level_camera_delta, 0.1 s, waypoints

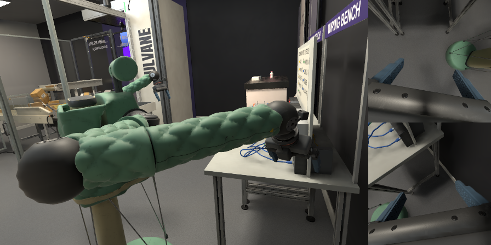R 315 309 595, 42 82 39, 68 0 -73, 110. L -185 207 1711, 32 91 -27, -65 0 -76, 110. Base. Camera 1374, -2 24 97, 100 10 0

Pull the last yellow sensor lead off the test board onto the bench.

R499499502500499501500 L499501501500500500501 B491472526
